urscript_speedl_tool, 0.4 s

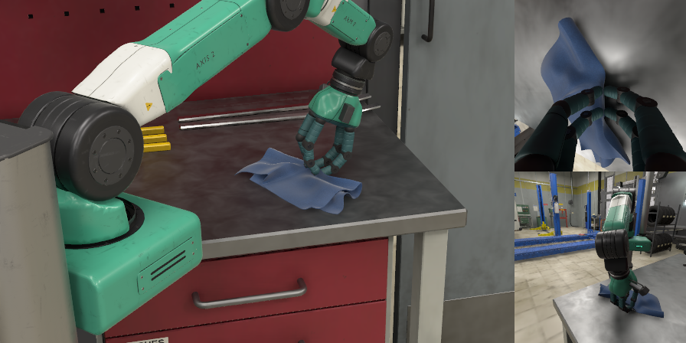R 83 633 1443, -37 92 -11, 88 39 25, 0, tips 18 -3 146, 18 12 145, -18 13 145, -18 -2 145. Camera 1533, -1 41 91, 100 3 0

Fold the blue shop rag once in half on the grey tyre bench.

speedl(in_tool([-0.029, -0.011, 0.004, 0.00, 0.00, 0.00]), a=5)
rq_move(255)
set_thumb([0.000, 0.000, 0.000])
set_index([0.000, 0.000, 0.000])
set_middle([0.000, 0.000, 0.000])
set_ring([0.000, 0.000, 0.000])
